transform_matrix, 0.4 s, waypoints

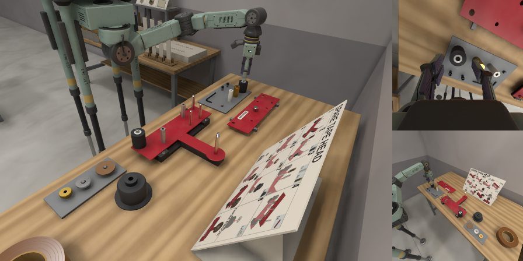R 620 427 100, 0 0 -100, 56 -83 0, 62. Base. Camera 1178 -444 522, -56 56 -61, 68 73 5
matrix: 0.831 0.556 0.003 0.620 0.556 -0.831 0.001 0.427 0.003 0.001 -1.000 0.100; gripper: 0.062
base: 0.000 0.000 0.000

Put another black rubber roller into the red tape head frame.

matrix: 0.831 0.556 0.002 0.621 0.556 -0.831 0.000 0.427 0.002 0.001 -1.000 0.055
